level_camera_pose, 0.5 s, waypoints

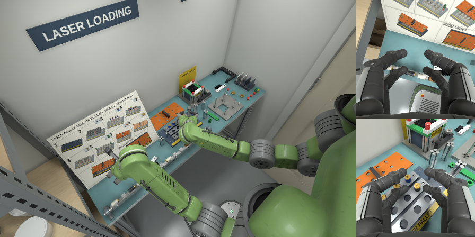R 53 806 665, 1 54 84, 100 2 -2, 31, tips 19 -23 146, 18 24 147, -18 22 147, -18 -22 147. L -227 707 306, -41 87 28, 55 0 83, 30, tips 18 23 147, 18 -23 147, -18 -23 147, -18 23 147. Base. Camera 874, 0 78 62, 100 0 0
R513701416501554584600502498031t500500500i500500500m500500500r500500500 L443677327459587528555500583030t500500500i500500500m500500500r500500500 B500500500

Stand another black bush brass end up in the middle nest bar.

R501691387506590542596506473030m500501499r500498500 Lt500501500
